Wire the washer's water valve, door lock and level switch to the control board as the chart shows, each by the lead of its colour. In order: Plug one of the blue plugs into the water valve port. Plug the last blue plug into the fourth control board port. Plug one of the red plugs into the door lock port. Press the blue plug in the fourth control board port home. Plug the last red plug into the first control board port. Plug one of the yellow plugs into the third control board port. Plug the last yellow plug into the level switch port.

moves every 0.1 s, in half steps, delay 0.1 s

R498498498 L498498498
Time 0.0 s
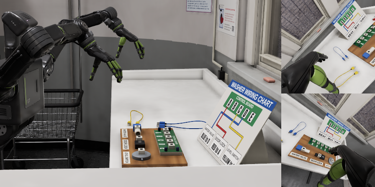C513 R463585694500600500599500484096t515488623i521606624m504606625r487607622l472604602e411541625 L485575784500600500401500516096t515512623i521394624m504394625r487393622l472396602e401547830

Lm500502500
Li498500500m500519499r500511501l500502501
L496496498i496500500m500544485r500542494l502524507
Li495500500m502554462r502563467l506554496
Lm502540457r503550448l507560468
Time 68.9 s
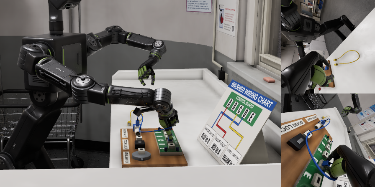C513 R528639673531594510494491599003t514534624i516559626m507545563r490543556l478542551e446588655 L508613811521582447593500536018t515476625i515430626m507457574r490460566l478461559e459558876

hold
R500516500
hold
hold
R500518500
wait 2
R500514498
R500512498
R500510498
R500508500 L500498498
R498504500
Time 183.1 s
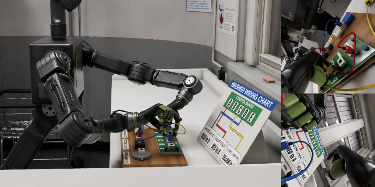C513 R531618645586536463549421537017t515524625i516569626m506544574r490540566l478539560e448605584 L528639685502592460600500506018t515476624i515431626m506456575r490460565l479461560e496590750

L497498508m500500499
Lr499500501
hold
L497500504r500500502
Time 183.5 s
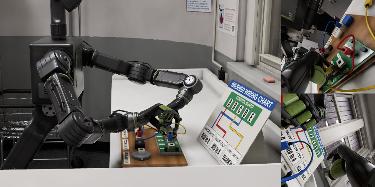C513 R531618645586536463549421537017t515524625i516569626m506544574r490540566l478539560e448605584 L528639686502592461600500506018t515476624i515431626m506456575r490460565l479461560e496590750

hold
hold
hold
L495496503
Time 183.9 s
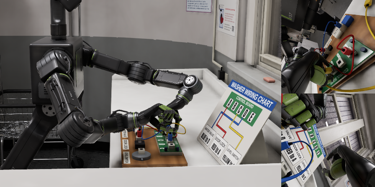C513 R531618645586536463549421537017t515524625i516569626m506544574r490540566l478539560e448605584 L528639686502592461600500506018t515476624i515431626m506456574r490460566l479461560e496590750

L493490505
L493488503502500498500
L496486501504500499500
L498486498504500501500r500500499e504482486
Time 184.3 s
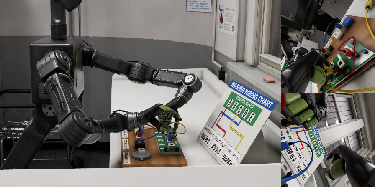C513 R531618645586536463549421537017t515524625i516569626m506544574r490540566l478539560e448605584 L527638686503593462600500506017t515476624i515431626m506456574r490460567l479461560e496590752

L499490496504500501500
L499494496
hold
hold
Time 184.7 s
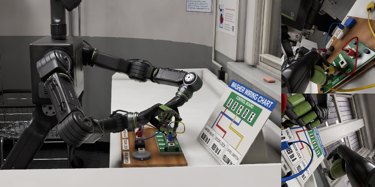C513 R531618645586536463549421537017t515524625i516569626m506544574r490540566l478539560e447604584 L527636685502593465600500506017t515476624i515431626m506456574r490460566l479461560e496587750

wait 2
Lt500496500i500506500
Le503490496
L500498502t500496500i500506500
Lt500496500i501506500
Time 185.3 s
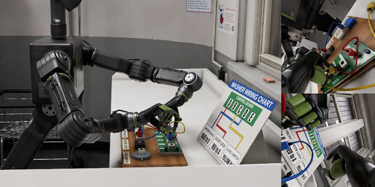C513 R531618645586536463549421537017t515524625i516569626m506544574r490540566l478539560e448604584 L527636685502593464600500506013t515473624i515435626m506456574r490460566l479461560e496586750

Li501506500
Lt500497500i500502499
Lt500496500i500500499
hold
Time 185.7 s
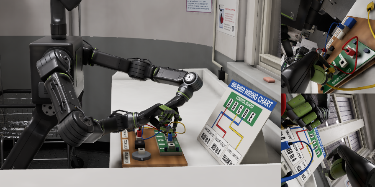C513 R531618645586536463549421537017t515524625i516569626m506544574r490540566l478539560e447604584 L527636685502593464600500506007t515469624i516440626m506456574r490460566l479461560e496586749

Lt500495498i501507498l500500499
Lt501483494i503520493m500500497r500500497l500500498
L496496501t503471487i506531485l501500497
Lt504468485i507533483m500500497r500500497
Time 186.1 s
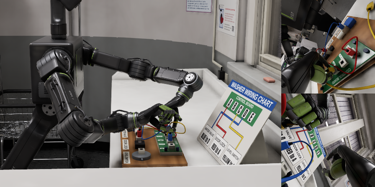C513 R531618645586536463549421537017t515524625i516569626m506544574r490540566l478539560e447604584 L528636685502593464600500506004t515467624i516440625m506456574r490460565l479461559e496586749

Lm500500497r500500497l501499497
Lm500500497r500500497
Li507533483m500500497r500500497l500500498
Lt504468485m500500497r500500497l500500498
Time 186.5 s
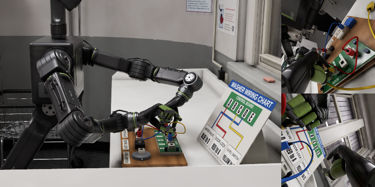C513 R531618645586536463549421537017t515524625i516569626m506544574r490540566l478539560e447604584 L527636685502593464600500506003t516466624i516442625m507456570r490460561l479461555e496586749

hold
Lt504467485i507534482m500500497r500499497l500499498
hold
Lm500500497l500499498
hold
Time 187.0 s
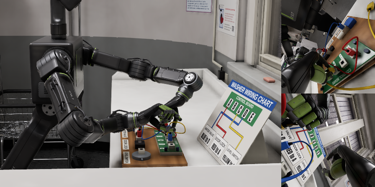C513 R531618645586536463549421537017t515524625i516569626m506544574r490540566l478539560e447604584 L527636685502593464600500506003t516466624i516442625m507456565r490459557l479460552e496586749

Lt504466484m500499498r500499499l500499499
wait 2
L497498506492500499500r499498499l500499500
L499500510486500498500
L499502510488500498500
